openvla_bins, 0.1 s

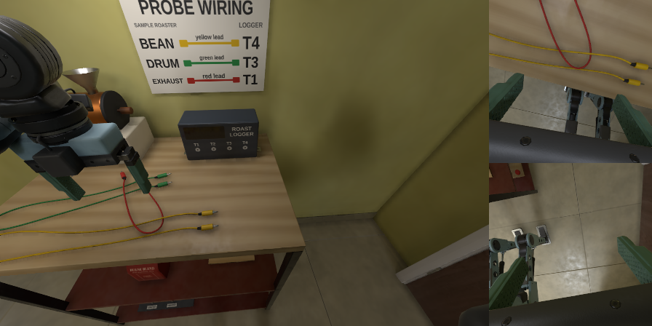R 416 79 214, 0 76 65, 99 -9 10, 110. L -248 49 304, 0 76 65, 99 -9 10, 110. Base. Head -8 41. Camera 389, 0 -76 -65

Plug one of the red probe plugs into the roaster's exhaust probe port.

128 128 128 128 128 128 255 128 128 128 128 128 128 255 133 127 123 128 128
